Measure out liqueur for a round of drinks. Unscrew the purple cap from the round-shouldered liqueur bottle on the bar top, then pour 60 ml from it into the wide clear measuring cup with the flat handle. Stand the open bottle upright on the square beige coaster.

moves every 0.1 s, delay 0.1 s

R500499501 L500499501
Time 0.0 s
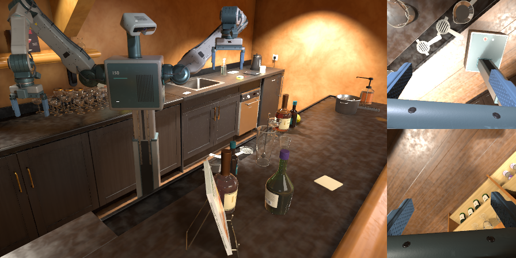C523 R331600525500600500600500502110e307494595 L539556554500600500400500498110e559509642

hold
L501501501
L504505499
L507511497499501500500
L511517495
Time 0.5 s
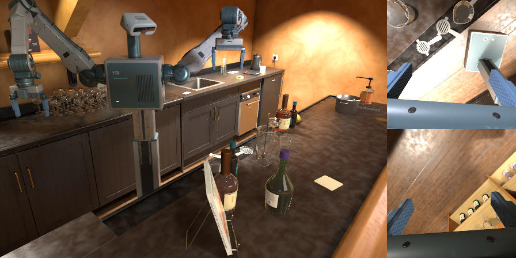C523 R331600525500600500600500502110e307494595 L539557553500600500400500498110e561511641

L514523492498502500500
L516528489
L517534486497502501500
L517539484497502501500
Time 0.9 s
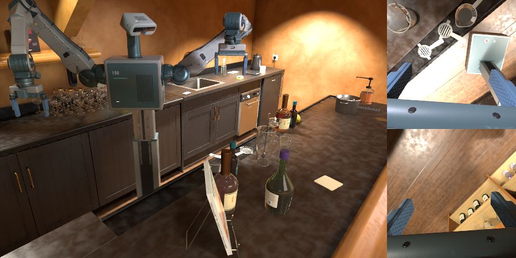C523 R331600525500600500600500502110e307494595 L544564550500600499400500500110e569521638

L515544482496502501500
R499499502 L513548479495502501500
L510551477494501501500
L507552475494501501500
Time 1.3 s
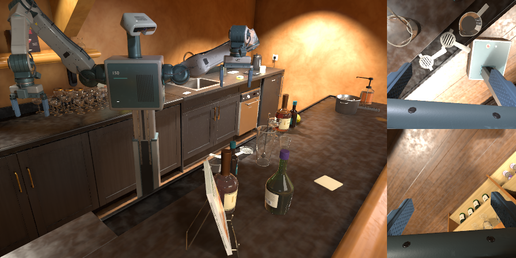C523 R331600525500600500600500502110e307494595 L549578544498600495400498502110e580541631

L503553474493500502500
L498553473493500502500
L494552473493500502500e511579474
L491549474493500502500e505570476
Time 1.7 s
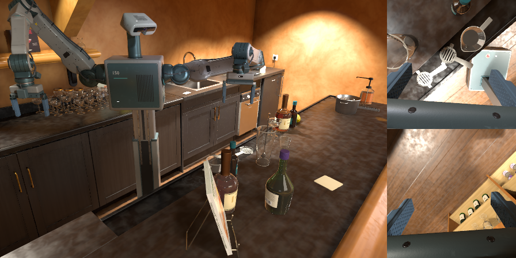C523 R331600525500600500600500502110e307494596 L550594536496599488400496503110e586565623

L488545476493499502500e501570476
L485541477493498503500e497568478
L484537479493498503500e494563478
L484532482494498503500
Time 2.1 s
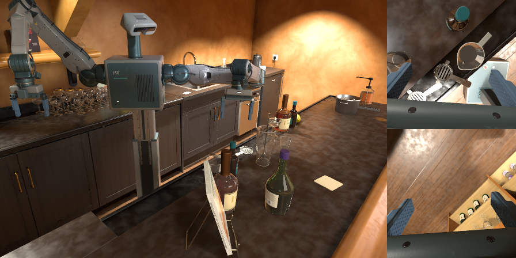C523 R331600525500600500600500502110e307494596 L547609528493598481400494502110e586585616

L485527485495498502500
R499499501 L487521488496498502500
L489515491496499502500
L492509494
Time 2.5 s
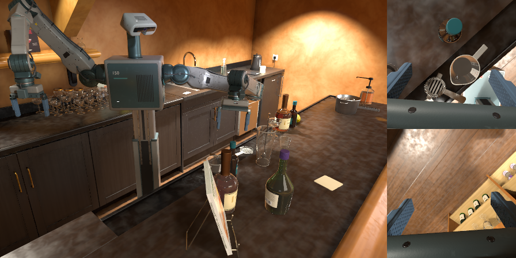C523 R331600525500600500600500502110e307494596 L542617523491597476400491500110e583599612

hold
L497501500
hold
hold
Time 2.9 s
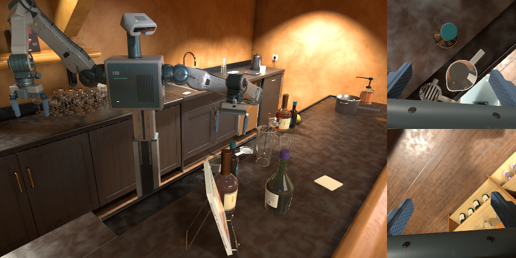C523 R331600525500600500600500502110e307494596 L541619521490596474400490500110e582601611

hold
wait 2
L499498503
hold
hold
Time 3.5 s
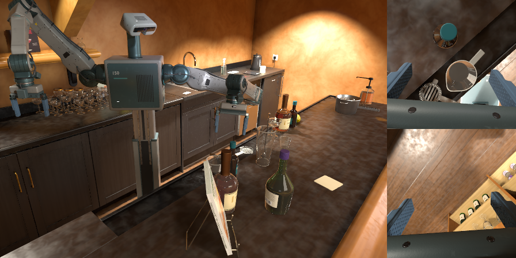C523 R331600525500600500600500502110e307494596 L541619521490596474401490500110e583601611

hold
hold
L502501489496497499500
L505504475492495498500
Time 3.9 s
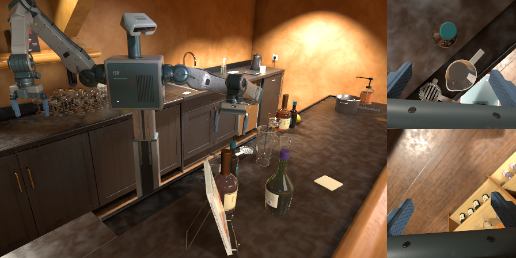C523 R331600525500600500600500502110e307494596 L541619521491596473400490500110e583601611

L510508457487492496500
L516512443484489495500
L523514434482487493500
L531515431480485492500
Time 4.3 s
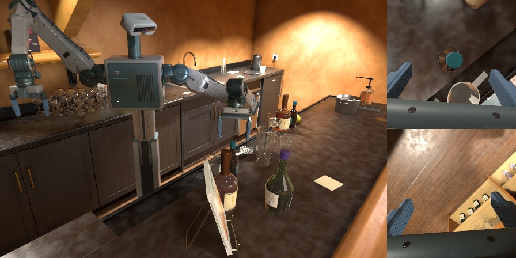C523 R331600525500600500600500502110e307494596 L545622506498591459401494492110e574619601

L541516437480485490500
L549516445480484489500
L551517454480484490500
L550518460481485491500
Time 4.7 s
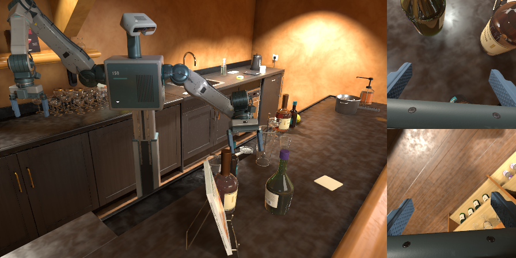C523 R331600524500600500600500502110e306494596 L558628487514581443403500476110e567630595

L543521464483487494500
L537522466485489495500
L528523470489492497500
L521521475
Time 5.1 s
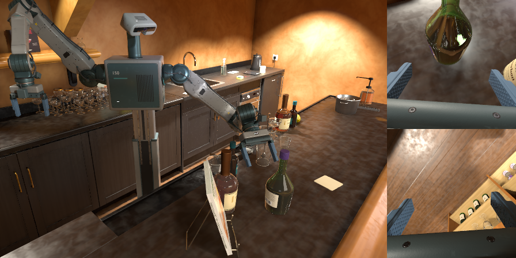C523 R331600525500600500600500502110e307494596 L571635476526570433407500464110e562635594

L512515483496497498500
hold
hold
hold
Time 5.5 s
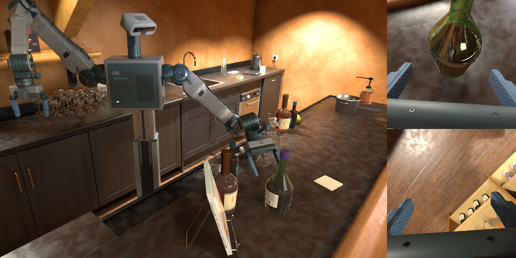C523 R331600524500600500600500502110e307494596 L574639472528567432407501462110e559638592

L500499501
L500499501
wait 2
L500498501
hold
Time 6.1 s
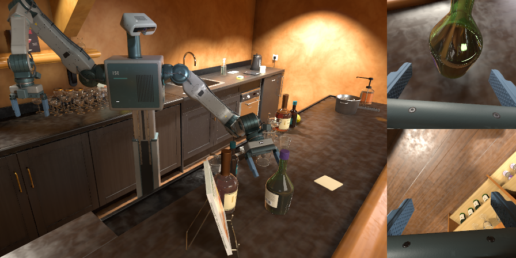C523 R331600524500600500600500502110e307494596 L574639472529567432407501462110e559638592

hold
L502504492
L504511483499500501500
L507518474
L509521469
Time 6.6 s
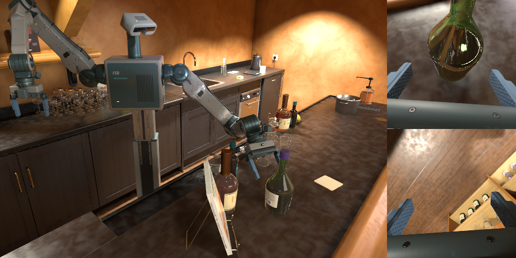C523 R331600525500600500600500502110e307494596 L575641468528567431407500462110e556640589

L509521468
L509519470
L509515474
L508511478
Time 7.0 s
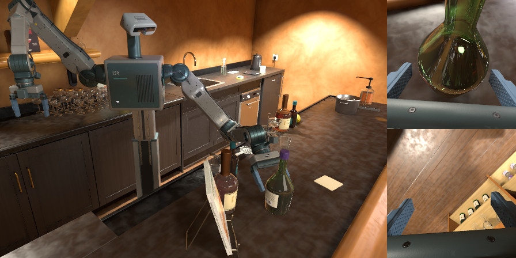C523 R331600524500600500600500502110e307494596 L578648458528567431407499462110e550642580

L505506485
L503502492
hold
L500499500500500500460
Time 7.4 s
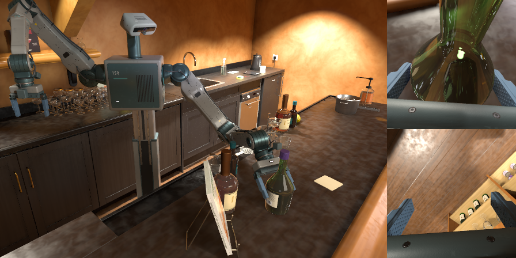C523 R331600524500600500600500502110e306494596 L580650454528567431407500462110e547642576

L500498501500500500460
L500498502500500500460
hold
L500498502500500500460
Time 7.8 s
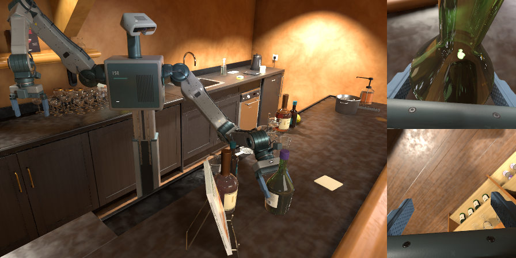C523 R331600525500600500600500502110e306494596 L580650454528567431407500462095e547642576

L500498501500500500490
L500498501500500500490
L500498501500500500490
hold
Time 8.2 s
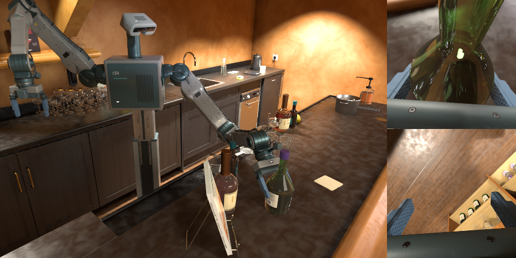C523 R331600525500600500600500502110e306494596 L580650454528567431407500462095e547642576

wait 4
R502500501499502498500
R505501499498504495500
R510503497497508490500
R515504494495512486500
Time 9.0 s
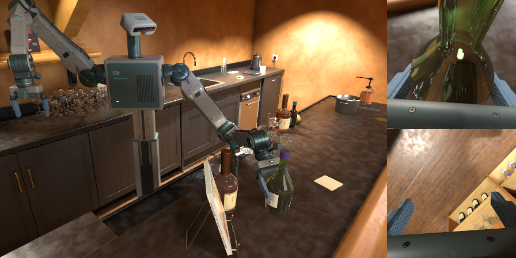C523 R332601524504600499600496499110e305495596 L580650454528567431407500462095e547642576

R520505491494517481500
R524504488494522476500
R528501485494526471500
R529498481494530466500
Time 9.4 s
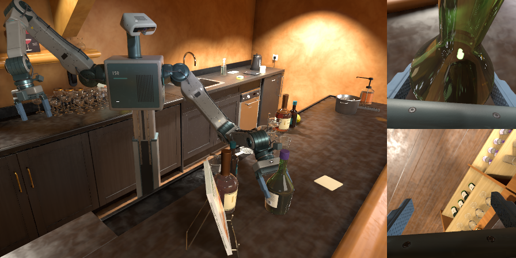C523 R339602520525596490594473479110e297502598 L580650454528567431407500462095e547642576

R529493477495534462500
R527488474497538458500
R522483470499542455500
R516480468502544451500
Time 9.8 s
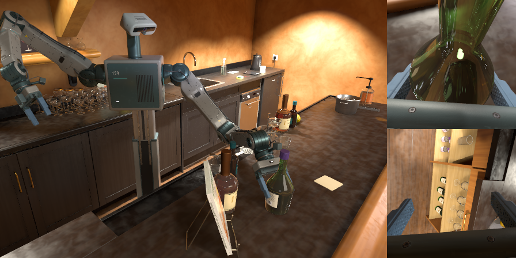C523 R348600513554579471562439451110e283515602 L580650454528567431407500462095e547642576

R508478466506546448500
R498478465509546446500
R488480466513546444500
R479485468515545443500
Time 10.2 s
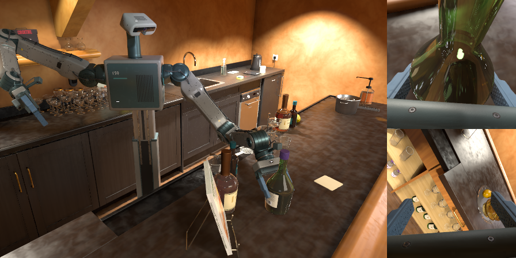C523 R350594502569547445493428431110e270537606 L580650454528567431407500462095e547642576

R472491471518544443500
R468499474520542443500
R465508478522539444500
R465517483524536445500e491581514
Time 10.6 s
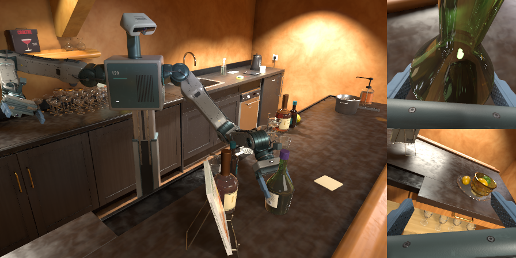C523 R341593492559521422429467438110e263562611 L580650454528567431407500462095e547642576

R466525488524533447500e496579512
R470531493524529450500e499576510
R476535497524526453500e504570510
R481537500523523457500
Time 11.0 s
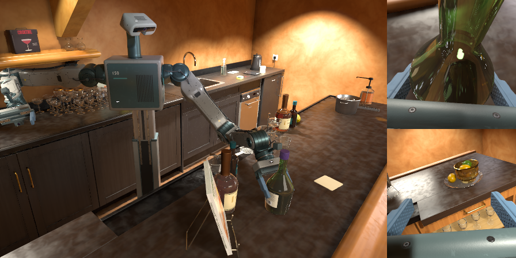C523 R332601488540516410410526465110e262585615 L580650454528567431407500462095e547642576

R487536503521519462500
R492534505519516467500
R495530506516513472500
R498525506513510477500
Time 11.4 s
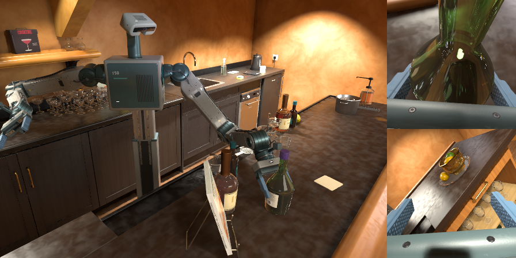C523 R328612488530522407423564490110e264601617 L580650454528567431407500462095e547642576

R499519505510508483500
R499512505507505489500
R499506504
hold
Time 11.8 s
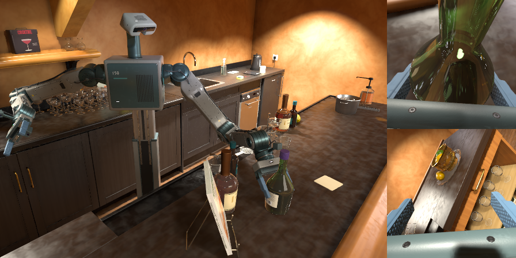C523 R328617489527526407434575502110e266607617 L580650454528567431407500462095e547642576

hold
hold
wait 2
R499499502506506479460 L498487501500501500500
R500499502512512457460 L496474500499502499500
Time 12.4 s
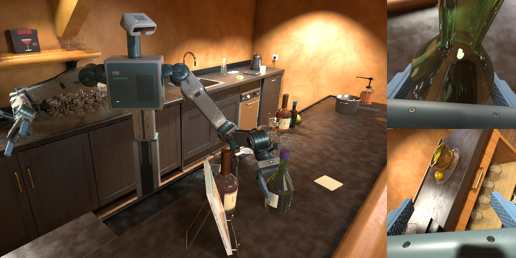C523 R328618489527527408434575502110e266607617 L580650454528567431407500462095e547642576

R499499502518518439460 L490455499499504498500
R498498504520520431500 L484438497498505497500
R497498505521521429467 L475427497497507495500
R496498506520521428500 L469423495497509494500
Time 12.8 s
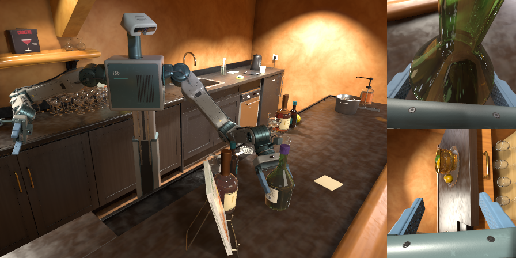C523 R329618488527527408490596525070e266607617 L577640452526567430406501466095e548638572

R497499505521521428500 L465423493497510494500
R497499504521521428500 L463426490497511494500
R498499503521521427500 L461428488497510494500
R498498503521521427500 L459430487497510493500
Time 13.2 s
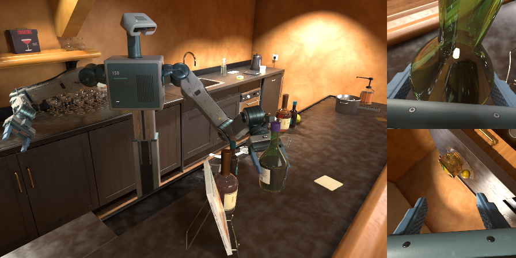C523 R329618489527527408563568538056e266607617 L567618450523564426403506476095e545633563

R498498504521521427500 L455432487498509493500
R498498504521521427500 L453434486498508494500
R497498505521521427500 L449437484498507495500
R498498504521521428500 L446442483498505495500
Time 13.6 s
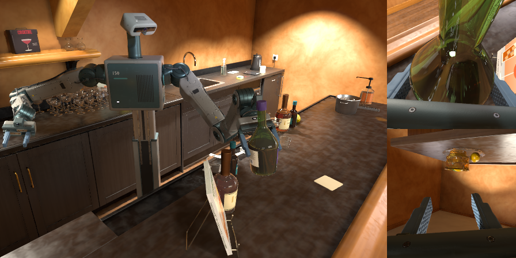C523 R329618489527527408596495527056e266607617 L555599445520561424402512485095e535627550

R498498504521521428500 L441450483499504496500
R498499504521521428500 L436458484500504495500
R498499504521521427500 L430467487500505495500
R499498504520521430500 L427475491500505494500
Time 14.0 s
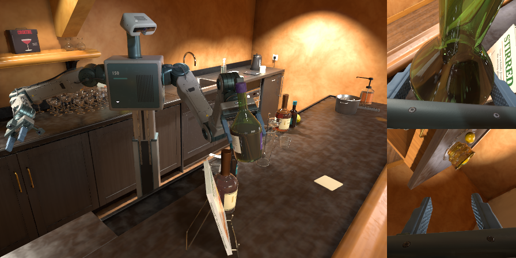C523 R329618488527527408568426498056e266607617 L537586438519561423402517489095e519621537

R505496501517517444500 L424482495500507493500
R513494497514512461500 L423488499501508493500
R524493492512508473500 L423493501501510492500
R533492487513505479500 L423498502502510492500
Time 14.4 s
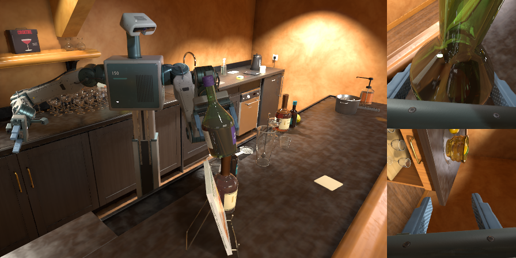C523 R330617487527529408515404475056e271619614 L514581436518560422403524496095e499621532

R541491482514505480500 L424505503502511491500
R546489478515504481500 L426511503502512491500
R550488474516505481500 L429520503502512490500
R552487472517505482500 L434528503502511490500
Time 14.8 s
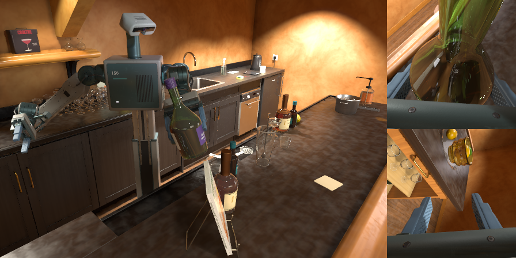C523 R341615481528536411492409460056e294647595 L491584435515561422406533508095e480624532

R554486470518506483500 L441538502502510490500
R555486468519506484500 L449544501502509491500
R557485465520507485500 L461548500501508493500
R558484463521507486500 L471548499501506494500
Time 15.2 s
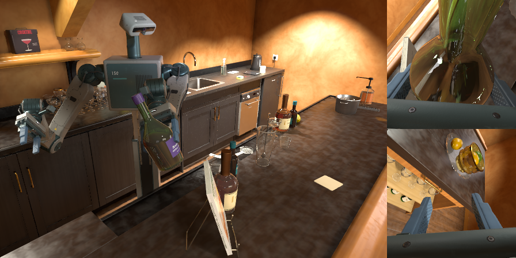C523 R357612471531547417474421445056e326656568 L473597434513562422412543519095e465631538

R560483462522507488500 L481545499500504495500
R560481462522507489500 L488541499500503496500
R560480462522507490500 L493534500499502497500
R559479463522507490500 L496526500
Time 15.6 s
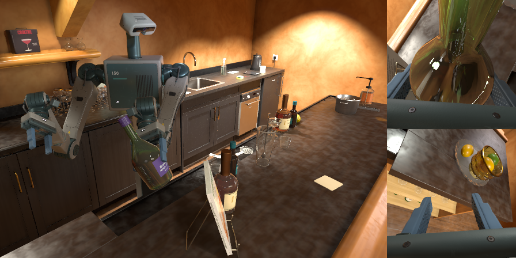C523 R374608458532561428459440431056e356647547 L466612433513562422415547523095e461638545

R559478464522507491500 L498516502499501498500
R558476465522507491500
R557473467522507491500
R556470470523507491500
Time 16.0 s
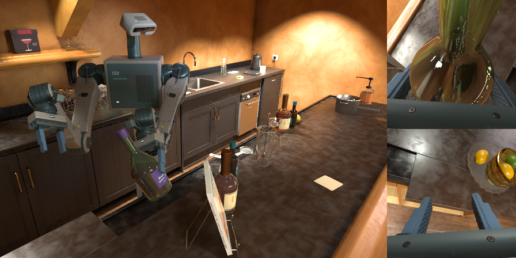C523 R392602446534573441449462423056e374630534 L466618432513561422416549524095e460641547

R554467475523507491500 L499495503
R552465480523507492500
R550462486523508492500
R548459491522508492500
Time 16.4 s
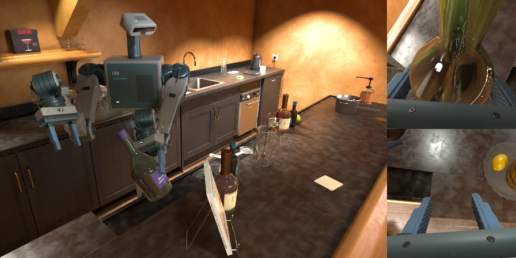C523 R409593437538583459441487420056e383607525 L466619432513561422416549524095e460641547

R547458497522508491500
R545458502521508491500
R543460507520507491500
R540464510518507492500
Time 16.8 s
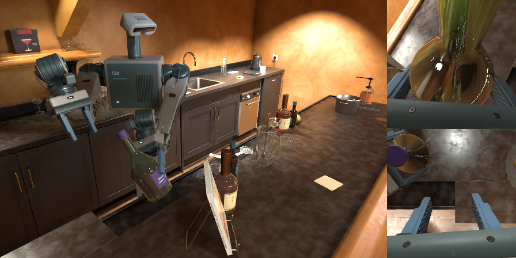C523 R424581435542588476435510425056e387584521 L466619432513561422416549524095e460641547

R538472512516506493500
R536480512513505494500
R532490510509503496500
R527498508
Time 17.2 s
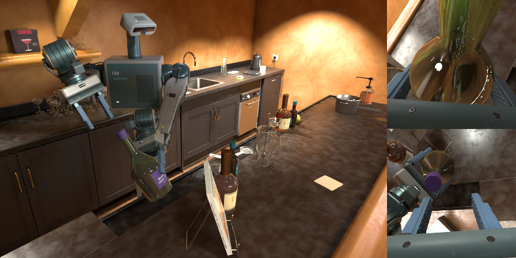C523 R437574438547588489432527432056e391569521 L466619432513561422416549524095e460641547

R518502506
R510502505501500499500
hold
R499498504
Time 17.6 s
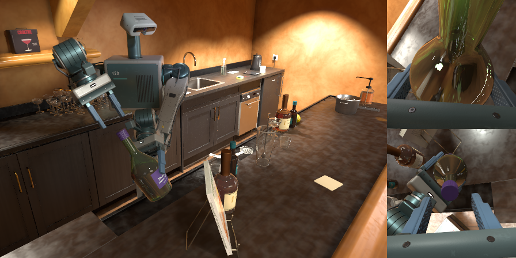C523 R443574438548587491432531433056e393566522 L466619432513561422416549524095e460641547

hold
hold
hold
hold
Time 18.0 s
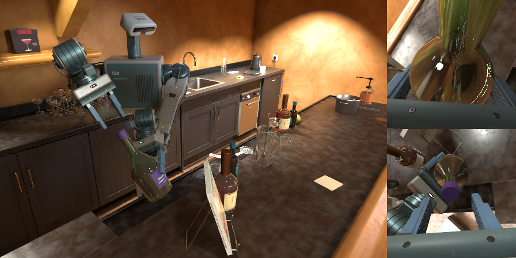C523 R443574438548587491432531433056e393566522 L466619432513561422416549524095e460641547

hold
L499494504
L499493505
hold
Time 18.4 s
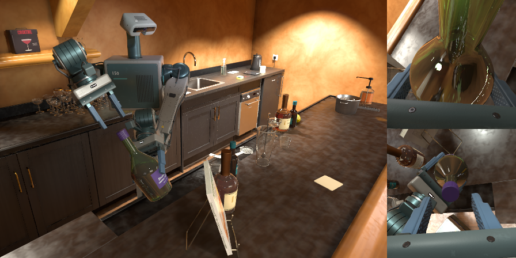C523 R443574438548587491432531433056e393566522 L466619432513561422416549524095e460641547

hold
hold
hold
R502503505
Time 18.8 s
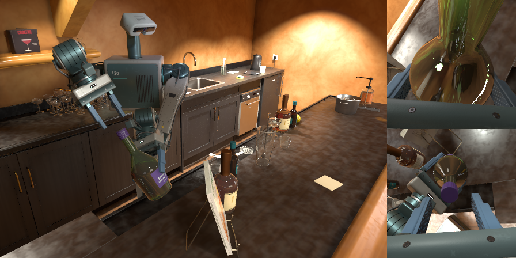C523 R443574438548587491432531433056e393566522 L466618433513561422416549524095e460641547

R504508505
R509517505499500500500
R513523505
R514523505
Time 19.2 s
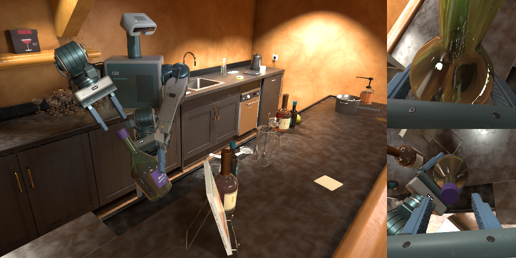C523 R444578439548587491432531433056e394570522 L466618433513561422416549524095e460641547

R512519505499500500500
R507511505
hold
R500501505
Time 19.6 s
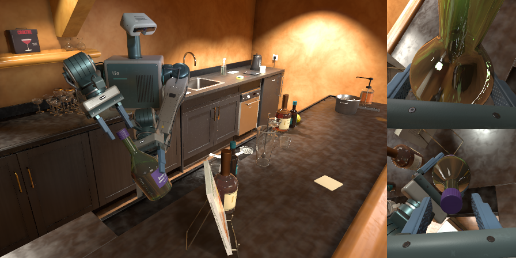C523 R448584439548587491432530433056e396575523 L466618432513561422416549524095e460641547

R499499505499500500460
R499498504499500500460
R499498504500500500460
R499498504500500500460
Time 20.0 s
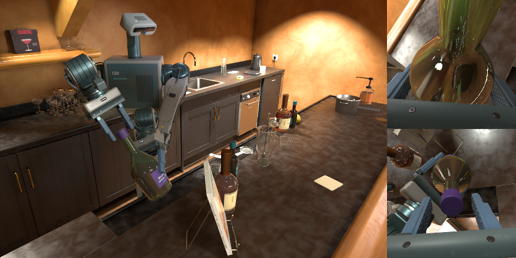C523 R448584439548587490432530433043e396576523 L466618433513561422416549524095e460641547

R499498504500500500468
hold
hold
hold
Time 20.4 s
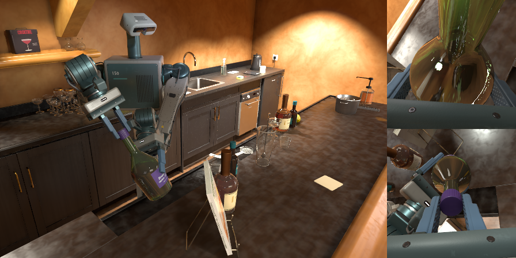C523 R448584439548587490432530433030e396576523 L466618433513561422416549524095e460641547

hold
hold
hold
hold
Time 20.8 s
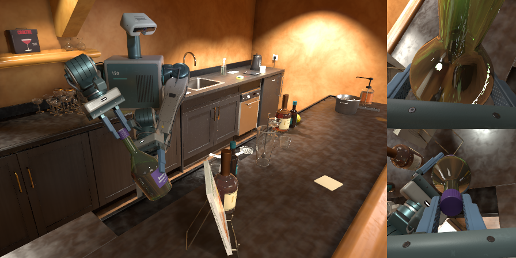C523 R448584439548587490432530433030e396576523 L466618433513561422416549524095e460641547

R498497506
R497496508
hold
hold
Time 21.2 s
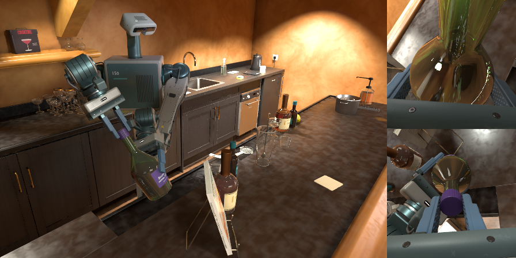C523 R448584439548587490432530433030e397578523 L466618433513561422416549524095e460641547

R498496506
hold
hold
R498496505490480503500 L500496503501502500500
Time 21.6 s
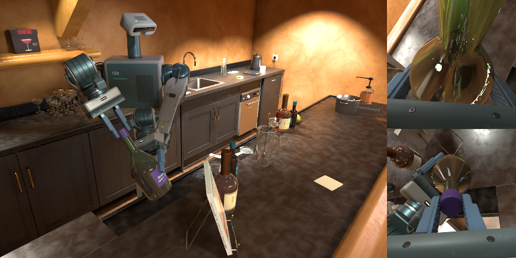C523 R448584440548587489432530433030e397578523 L466618433513561422416549524095e460641547

R498496505480461505500 L499497503502504499500
R498496506471445507500 L499497503504506499500
R498496505467437508500 L499497503504508499500
R498496505465435508500 L499497503504508499500
